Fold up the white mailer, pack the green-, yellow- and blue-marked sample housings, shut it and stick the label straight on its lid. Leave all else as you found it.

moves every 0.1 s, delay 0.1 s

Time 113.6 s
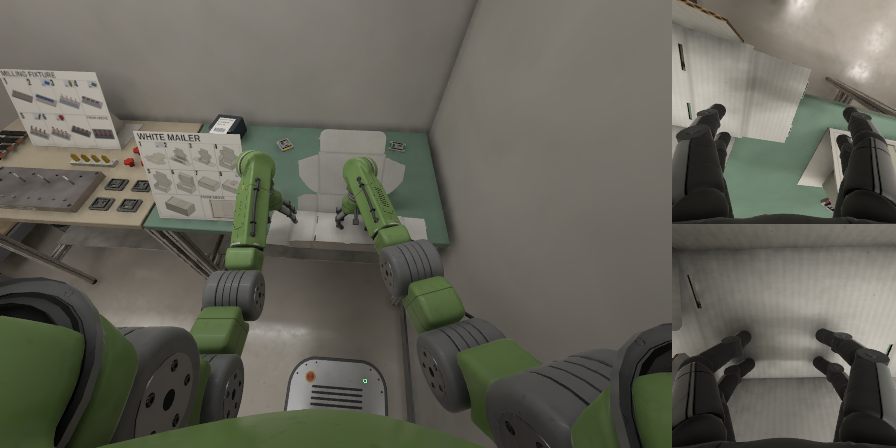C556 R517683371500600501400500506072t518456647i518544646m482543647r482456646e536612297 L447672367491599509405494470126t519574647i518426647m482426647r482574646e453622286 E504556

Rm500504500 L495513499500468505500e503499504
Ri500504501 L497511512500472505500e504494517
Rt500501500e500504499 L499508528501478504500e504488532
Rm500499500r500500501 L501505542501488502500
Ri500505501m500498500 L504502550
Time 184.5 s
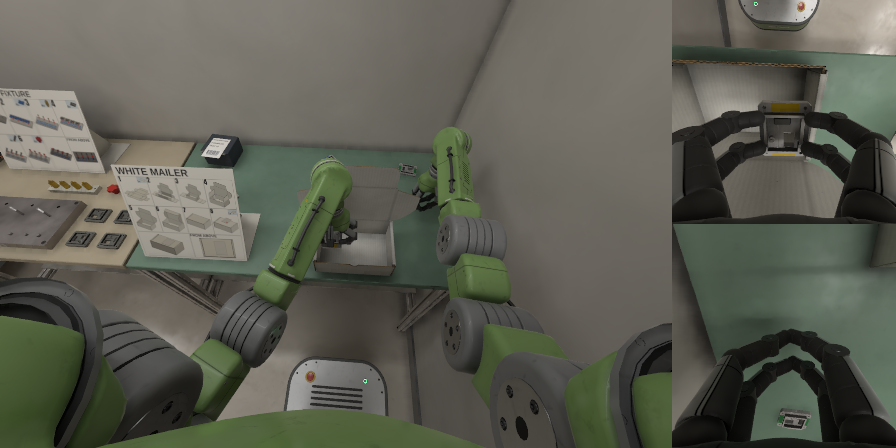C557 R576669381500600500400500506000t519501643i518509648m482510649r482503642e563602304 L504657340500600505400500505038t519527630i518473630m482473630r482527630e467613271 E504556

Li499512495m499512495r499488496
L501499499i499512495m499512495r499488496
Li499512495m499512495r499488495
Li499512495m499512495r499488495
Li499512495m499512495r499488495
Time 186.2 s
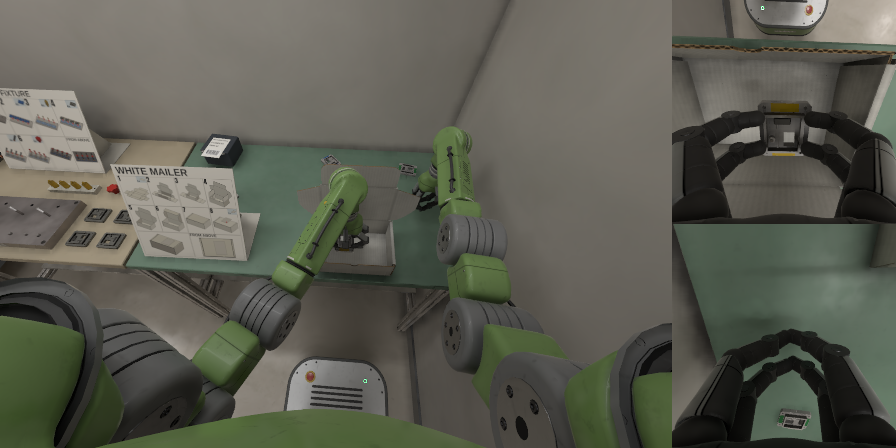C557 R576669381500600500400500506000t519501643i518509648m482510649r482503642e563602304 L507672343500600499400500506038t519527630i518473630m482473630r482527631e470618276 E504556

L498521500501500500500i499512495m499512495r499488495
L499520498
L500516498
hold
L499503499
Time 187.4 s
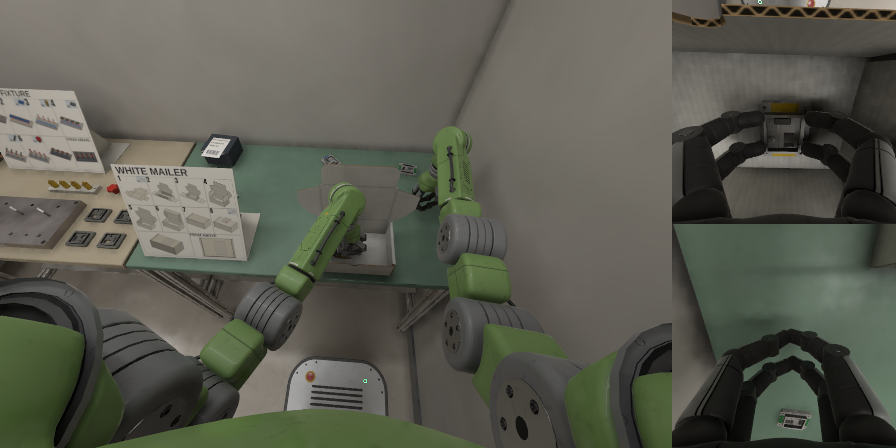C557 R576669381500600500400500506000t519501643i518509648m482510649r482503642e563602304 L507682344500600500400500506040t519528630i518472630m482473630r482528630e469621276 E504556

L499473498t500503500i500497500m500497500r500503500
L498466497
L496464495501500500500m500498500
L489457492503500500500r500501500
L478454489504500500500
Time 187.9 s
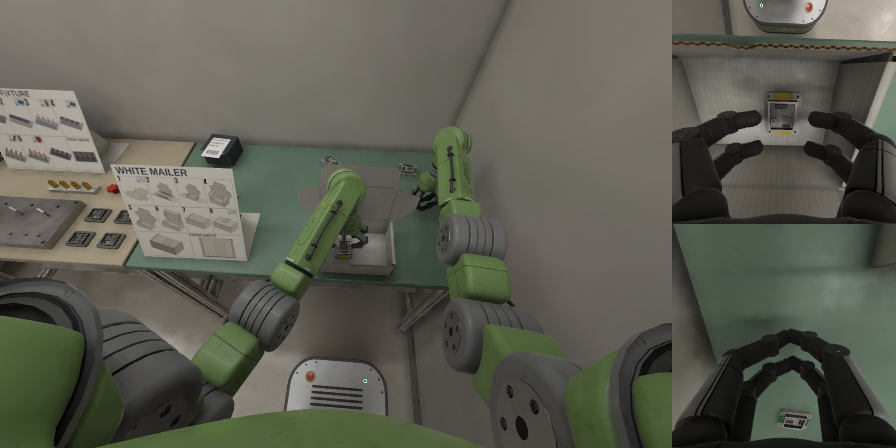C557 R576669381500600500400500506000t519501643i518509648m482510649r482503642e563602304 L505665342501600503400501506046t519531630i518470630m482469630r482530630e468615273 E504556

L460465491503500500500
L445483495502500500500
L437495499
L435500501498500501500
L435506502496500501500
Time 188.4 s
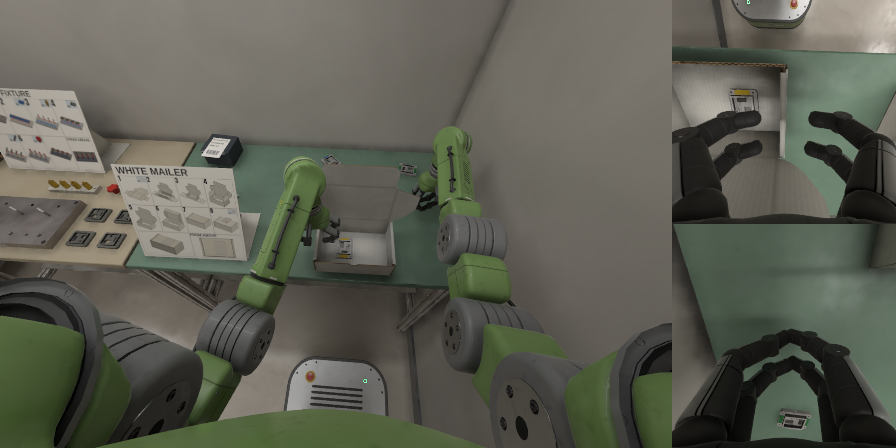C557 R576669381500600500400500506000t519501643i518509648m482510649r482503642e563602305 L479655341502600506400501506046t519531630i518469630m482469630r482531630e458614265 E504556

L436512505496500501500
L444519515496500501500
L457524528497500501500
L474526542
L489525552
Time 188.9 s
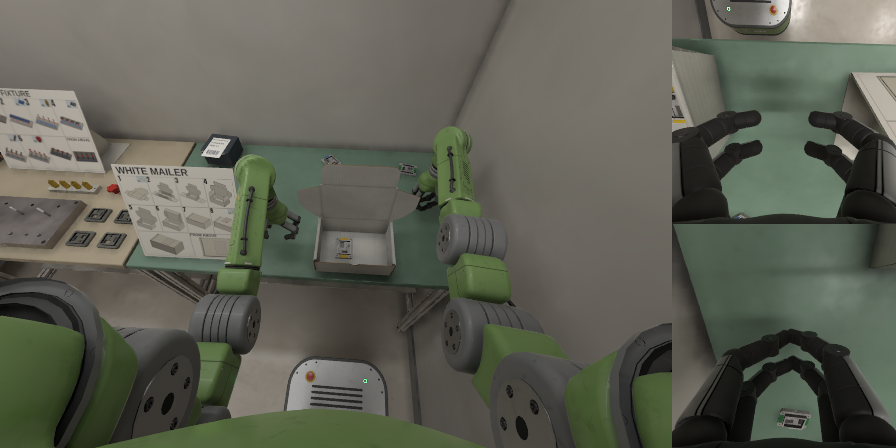C557 R576669381500600501400500506000t519501643i518509648m482510649r482503642e563602305 L455665352502600499400502506046t519531630i518469630m482469630r482531630e453616276 E504556

L499516559
L503506562
L505500563
L505499558502499501500
L503498538
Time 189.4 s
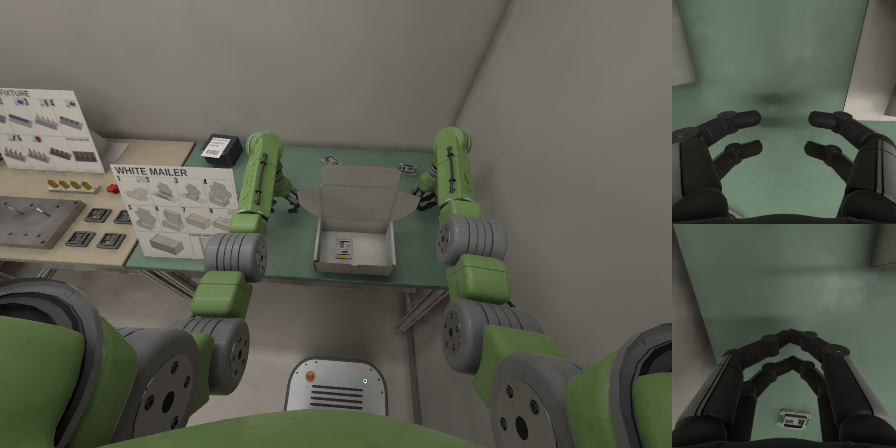C557 R576669381500600501400500506000t519501643i518509648m482510649r482503642e563602304 L456670382501600498400501506046t519531630i518469630m482469630r482531630e453607306 E504556

L501497515
hold
hold
hold
hold
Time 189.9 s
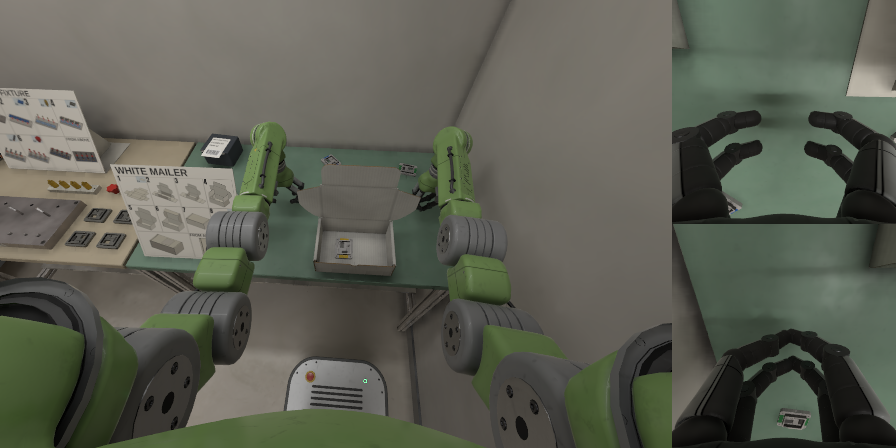C557 R576669381500600501400500506000t519501643i518509648m482510649r482503642e563602304 L456670387500600500400500505046t519531630i518469630m482469630r482531630e454605309 E504556

hold
L501500499
hold
hold
hold
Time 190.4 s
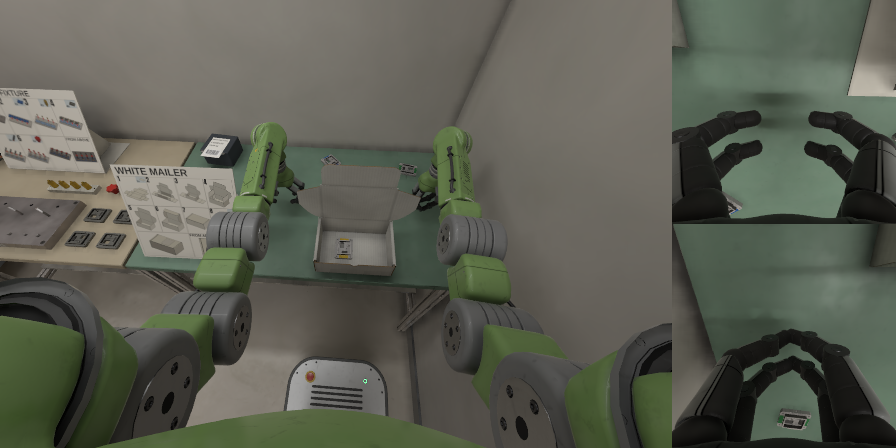C557 R576669381500600500400500506000t519501643i518509648m482510649r482503642e563602304 L456670386500600500400500505046t519531630i518469630m482469630r482531630e454605309 E504556

B501500500
B506500500
B514500500
B523500500
B531500500
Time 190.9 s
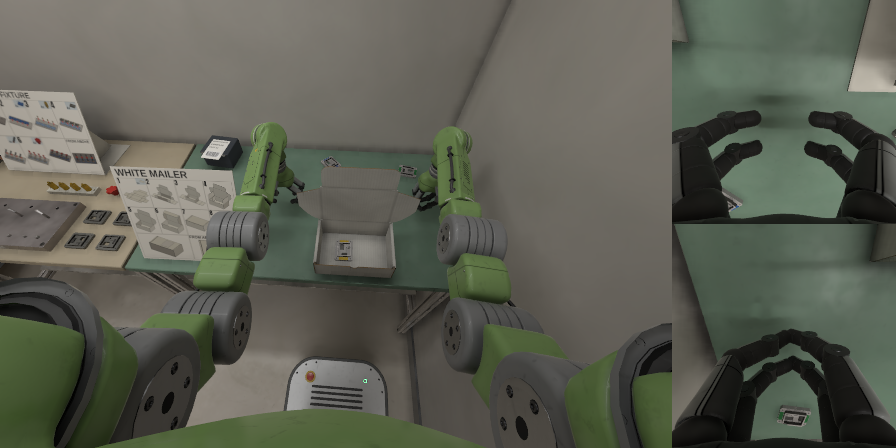C556 R576669382500600501400500506000t519501643i518509648m482510649r482503642e563602306 L456669388500600500400500505046t519531630i518469630m482469630r482531630e454605311 E504556

B537499500
B542499500
B546499500
B549500500
B549500500
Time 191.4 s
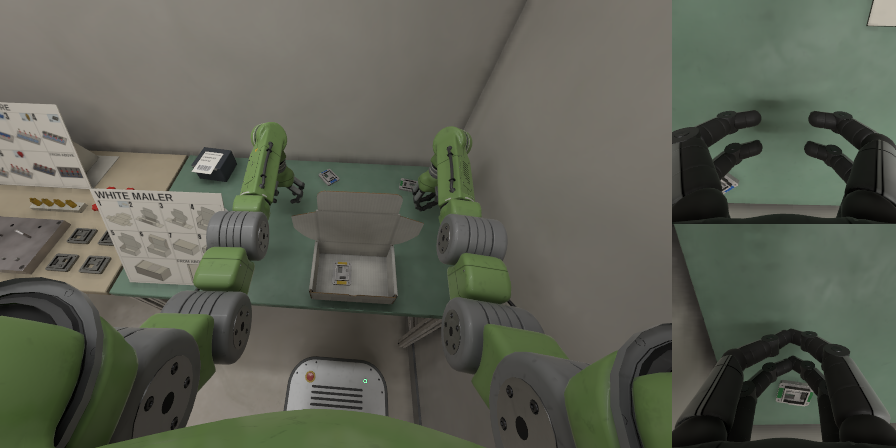C557 R576669381500600500400500506000t519501643i518509648m482510649r482503642e563602304 L456670387500600500400500505046t519531630i518469630m482469630r482531630e454605309 E504556

B549500500
B547499500
B544499500
B540499500
B535500500
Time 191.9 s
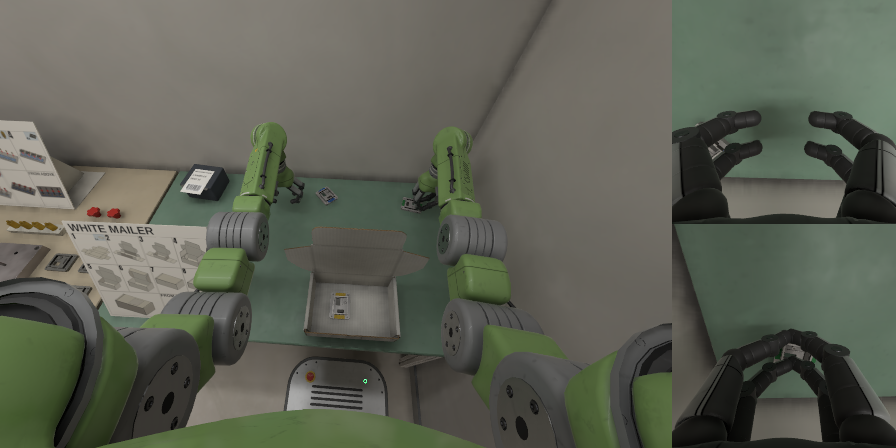C557 R576669380500600500400500506000t519501643i518509648m482510649r482503642e563602303 L456670386500600500400500505046t519531630i518469630m482469630r482531630e454605308 E504556

B527500500
B520500500
B511500500
hold
hold
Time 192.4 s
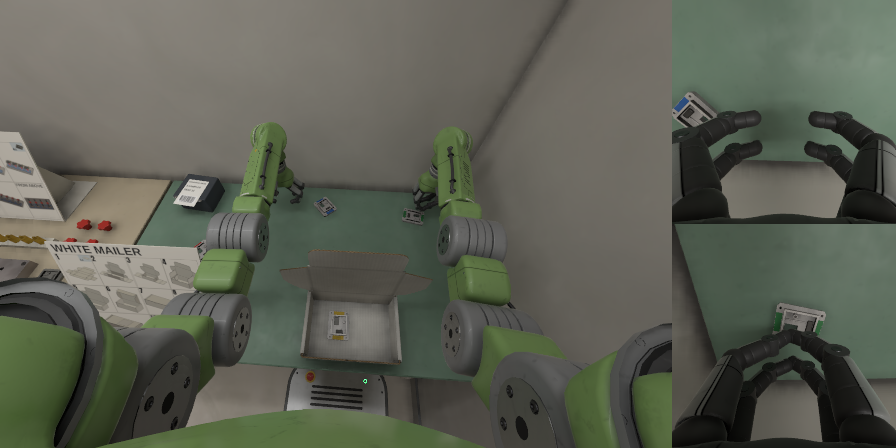C557 R576669380500600500400500506000t519501643i518509648m482510649r482503642e563602302 L456670385500600500400500505046t519531630i518469630m482469630r482531630e454605307 E504556

hold
hold
hold
hold
hold
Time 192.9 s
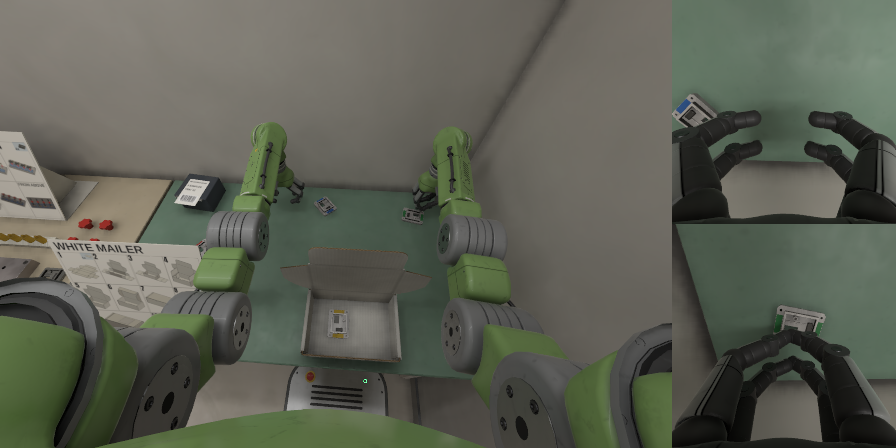C557 R576669381500600500400500506000t519501643i518509648m482510649r482503642e563602304 L456670386500600500400500505046t519531630i518469630m482469630r482531630e454605309 E504556

hold
hold
Rt499514491i500464479m500467480r500519487
Rt499499501i500479490m500477489r500507497
Rt500470510i500516504m500514503r500475509
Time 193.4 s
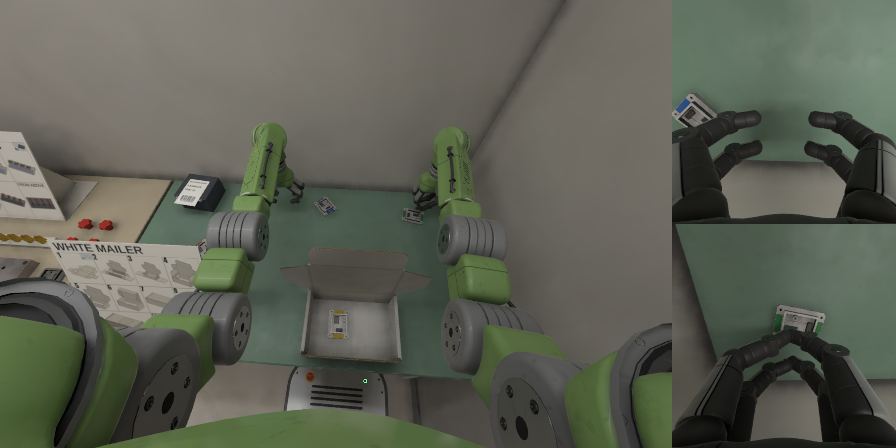C557 R576669381500600501400500506000t518499644i518508648m482510649r482502643e563602304 L456670387500600500400500505046t519531630i518469630m482469630r482531630e454605309 E504556

Rt500438507i500542505m500544504r500439509
Rt500439502i500566499m500554501r500428502
Rt500463496i500549495m500542497
Rt500481494i500529493m500529493
Rt500492497r500491497
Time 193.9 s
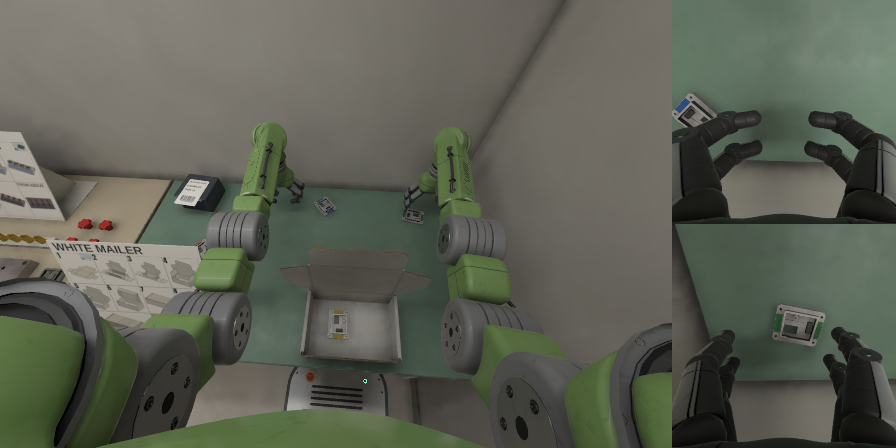C557 R576669381500600500400500506121t518432649i518569648m482565650r482429648e563602304 L456670386500600500400500505046t519531630i518469630m482469630r482531630e454605309 E504556

hold
Rt500498500
Rt500498500
Rt500501500i500499500m500499500r500501500 Li500499500r500501500
R497499495500492500500t500511500i500494500m500494500r500507500 L507500499500496500500
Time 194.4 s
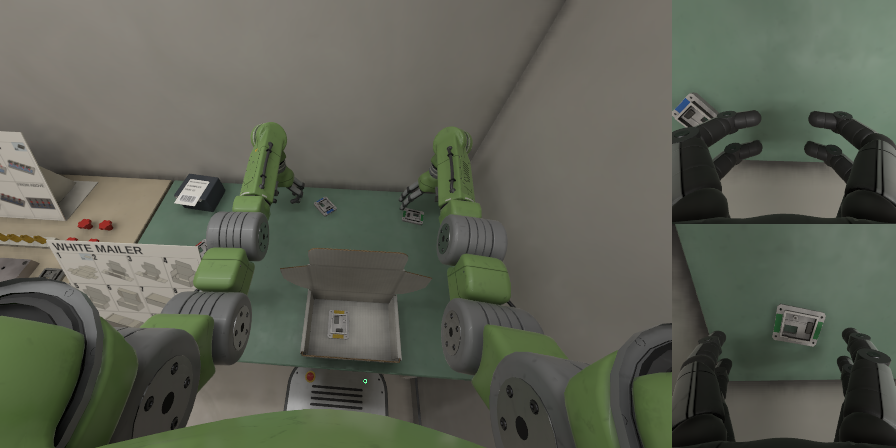C557 R576669381500600500400500506126t518427647i518573647m482574647r482426647e563602304 L456670386500600500400500505046t519531630i518469630m482469630r482531630e454605309 E504556

R493500491500482500500i500489500m500488500r500512500 L516500499500491500500
R492500489500475500500t500510499i500489499m500489499r500511499 L523501499501487500500
R492500490500474500500t500506499i500490499m500490499r500510499 L524500499501486500500
R493501492500473500500t500505500i500489500m500489500r500511500 L524500499501486499500
R494503494499473500500t500505500i500488500m500488500r500512500 L524499499501486499500
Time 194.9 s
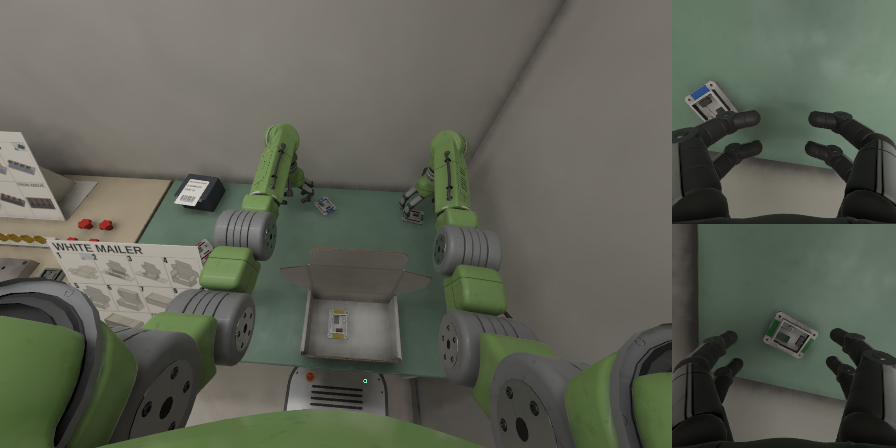C557 R573670377500600501406500466099t518442647i518557647m482557647r482443646e561606300 L467671387501600501401501484047t519531630i518469630m482469630r482532630e459604309 E504556

R496503497499474500500t500506500i500488500m500488500r500513500 L524500499501487499500
R498502500500474500500t500507500i500488497m500488496r500512496 L523500500501487499500
R499503501500474500500t500508500i500488491m500488491r500512490 L523501500501486500500
R499503501500473500500t500508500i500487485m500487485r500513485 L523500499501486500500
R498502501501473500500t500509496i500494491m500496493r500504493 L524500499500487499500
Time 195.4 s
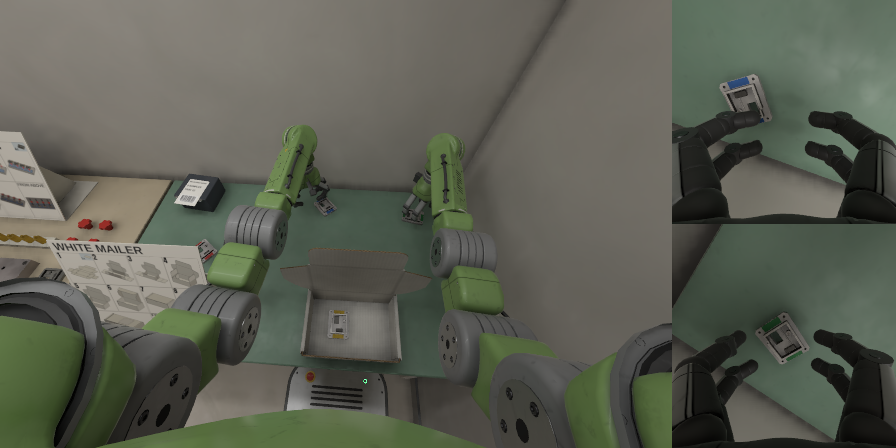C557 R572672377500600499433499426067t518453647i518536638m482536638r482465637e560608300 L479671387500600503408501460047t519531630i518469630m482469630r482532630e465602310 E504556

R498503500501474500500t500509492i500497493m500497493r500503493 L523500499500487499500
R498504500500474500500t500509489i500499497m500498497r500501497 L523500499501486499500
R498502501500474500500t500506492m500498497 L523501499501487499500
R498501501501481500500t500503495i500499499 L516500500501491500500
Rt500503496 L507499499500496500500
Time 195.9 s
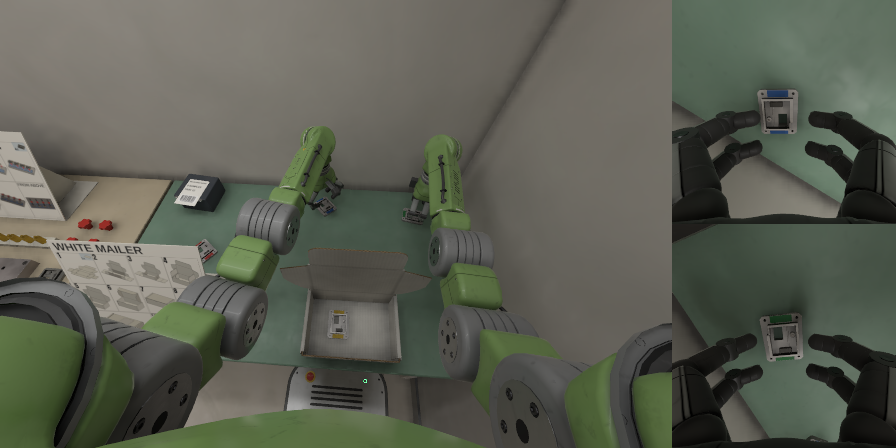C557 R571673378500600500471500404051t518465635i518532631m482532631r482468631e560609301 L491672388501600503419502441047t519531630i518469630m482469630r482532630e470599311 E504556

Rt500503497m500499499r500501499
R499498498500500499500t500502501i500495498m500495498r500505498
Rt500499500i500500499m500500499r500499500
Rt500500499i500501500m500501501r500499501
Rt500501497
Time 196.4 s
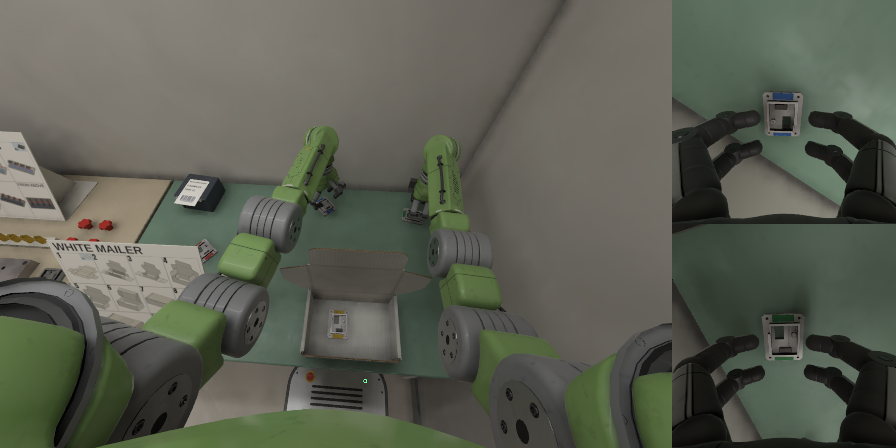C557 R571674378500600500473500404048t518467632i518531630m482531630r482469631e560610301 L491672388501600503420503440047t519531630i518469630m482469630r482532630e470598312 E504556

L499499499
R499499498
L498498498
hold
hold
hold
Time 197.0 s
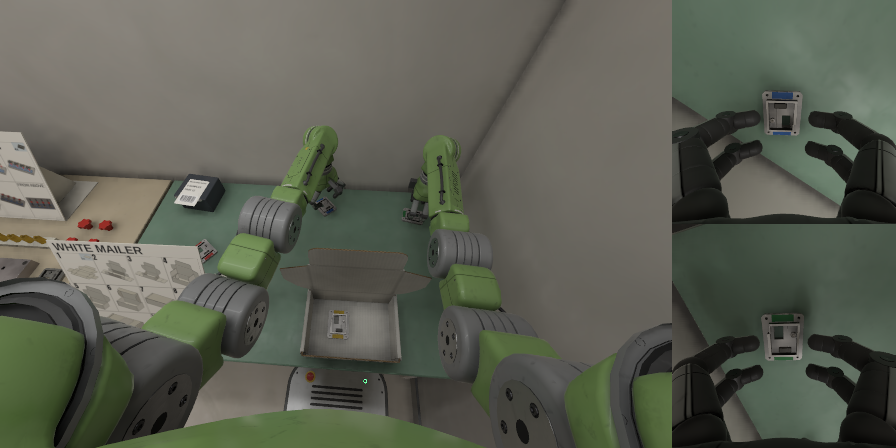C557 R571674378500600500473500404047t518469631i518532630m482532631r482469631e560610301 L491672388501600503420503440047t519531630i518469630m482469630r482532630e470598311 E504556

R499511499 L499515500
R498522498500501500500 L499530501
R498525498 L499531501
R499518499 L499521501500500500500
R499509499 L500510499
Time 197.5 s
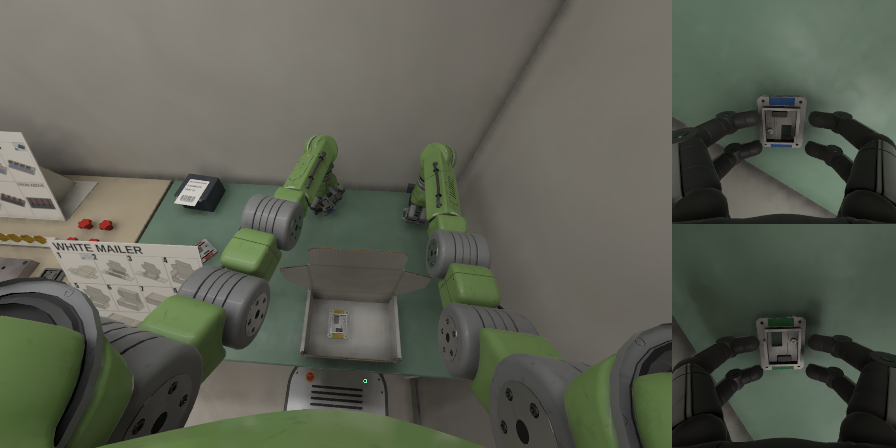C557 R570682378500600500472500404047t518468631i518532630m482532631r482469631e560612301 L491682389501600502420502440047t519531630i518469630m482469630r482532630e471600315 E504556

hold
hold
hold
hold
hold
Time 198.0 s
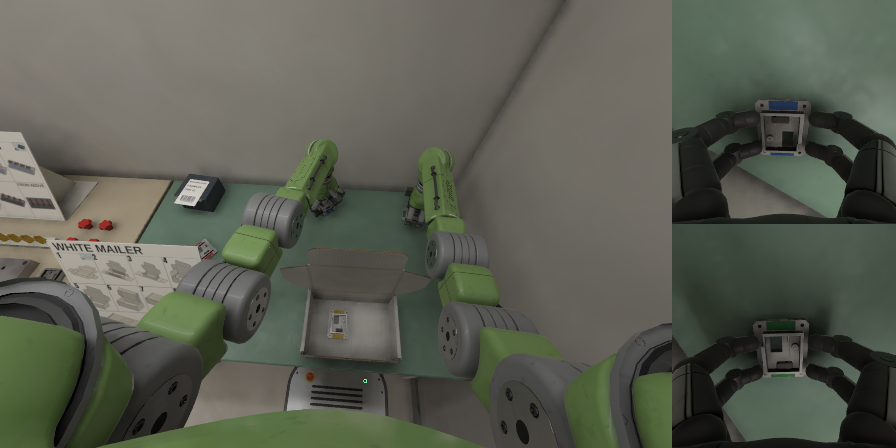C557 R570683378500600500472500404047t518468631i518532630m482532631r482469631e560612302 L491684389501600503420502440047t519531630i518469630m482469630r482532630e471600315 E504556

R500500499t500504500i500495501m500496500r500505500 Lt499496500i500505500m500505500r500495500e500501500
hold
R499500498t500504500i500495500m500495500r500505500e500498502 L499500497t500494500m500505500r500495500e501504502
Rt500501499i500499499m500499499r500501499e501498503 Lt501500500i500501500m500501500r500499500e501503503
R499500498t500503498i500494497m500494497r500506497 L499500498499500500500t500497499i500505498m500505498r500495498
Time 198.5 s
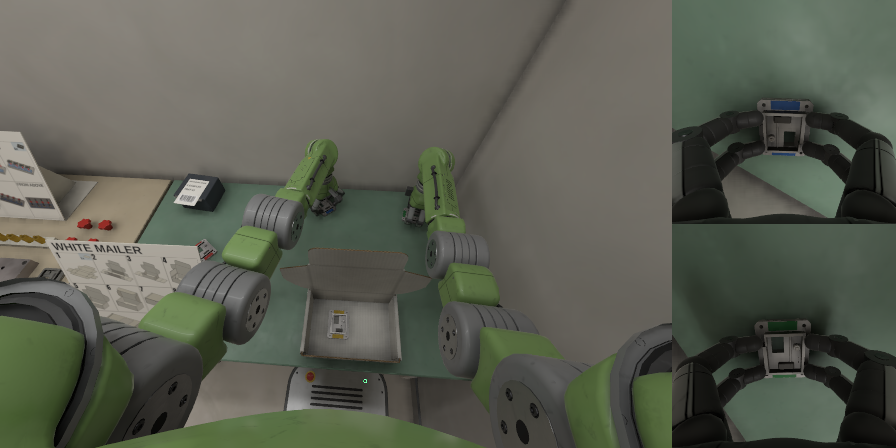C557 R570683378500600500472500404041t518472631i518528631m482529631r482472631e560612301 L491683389501600503420502440040t518528631i518472630m482472631r482528631e471601314 E504556

Li500506498m500506498
R500500499m500495498
Rt500503500i500495499r500504499 L500501498i500504499m500504499
hold
R500502499t500504499i500494499m500495499r500505499
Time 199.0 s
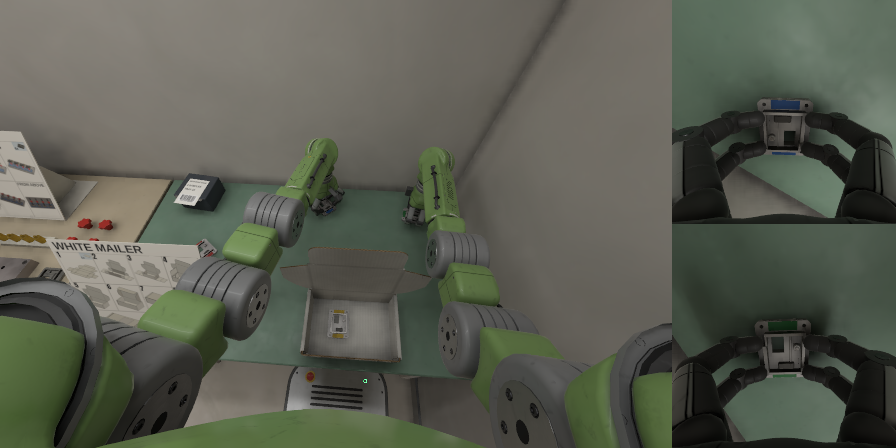C557 R570683378500600500472500404039t518472630i518527630m482527630r482473630e560612302 L491683390501600502420502440039t518528630i518473630m482473630r482527630e471600316 E504556

Rm500494499r500506499 L500502498499500500500
Rt500505499i500492498m500493498r500507498
R500503499t500505498i500491497m500492497r500508497
Rt500506498i500490497m500491497r500509497
hold
Rt500507498i500488496m500489497r500510497
